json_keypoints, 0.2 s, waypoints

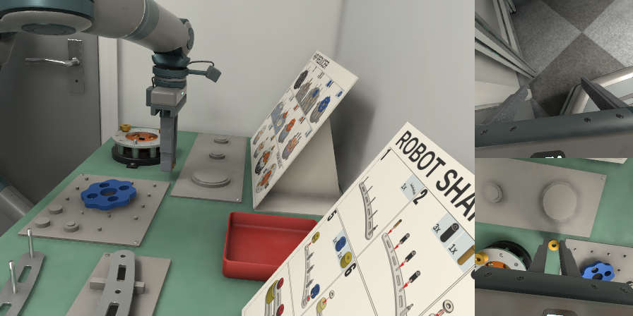R 568 -20 885, 0 0 -100, 0 -100 0, 25. L 287 191 298, 44 -10 -89, -20 -98 1, 128. Camera 728 -851 1218, -2 94 -35, 100 5 8
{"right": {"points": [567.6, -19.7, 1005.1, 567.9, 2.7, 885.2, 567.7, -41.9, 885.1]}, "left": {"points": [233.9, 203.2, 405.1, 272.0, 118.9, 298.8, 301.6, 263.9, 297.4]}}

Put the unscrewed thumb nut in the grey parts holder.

{"right": {"points": [567.5, -19.7, 987.2, 567.7, -9.4, 867.2, 567.8, -29.4, 867.2]}, "left": {"points": [233.5, 203.0, 405.1, 271.9, 118.6, 298.8, 301.5, 263.6, 297.4]}}
